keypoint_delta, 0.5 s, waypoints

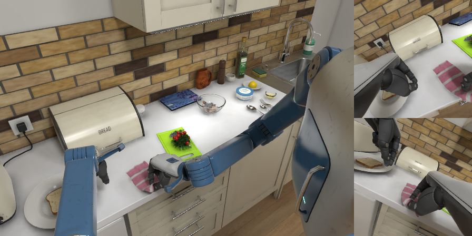R -106 811 695, -35 93 10, -55 -30 78, 0, tips 22 56 175, 23 77 177, 10 64 89, -15 61 80, -31 60 73. L -283 745 668, 19 97 13, 58 0 -82, 0, tips 20 -58 176, 25 -75 178, 9 -62 97, -14 -59 86, -30 -57 78. Camera 1765, -1 58 82, 100 2 0

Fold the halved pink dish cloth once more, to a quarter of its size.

R455458563537505446536517448t502518494i503482493m500500500r500500499l501500500 L500500500t501498499i500502500m500500501r500500500l501500500
